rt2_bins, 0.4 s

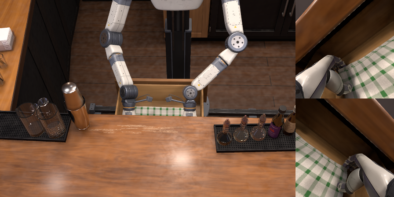R 654 -212 868, 17 0 -98, 98 1 17, 52, tips 15 13 125, 21 80 126, 4 81 125, -12 80 121, -28 83 110. L 652 54 868, 17 0 -99, -99 -1 -17, 53, tips 15 -13 124, 21 -81 125, 4 -81 126, -13 -80 122, -28 -82 109. Base. Camera 1639 40 2453, -61 -10 -79, -7 100 -7

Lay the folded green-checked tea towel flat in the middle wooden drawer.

0 128 128 134 127 124 128 115 128 128 128 128 128 128 128 128 128 128 128 128 128 128 128 127 128 134 129 124 128 116 128 128 128 128 128 128 128 128 128 128 128 128 128 128 128 128 128 128
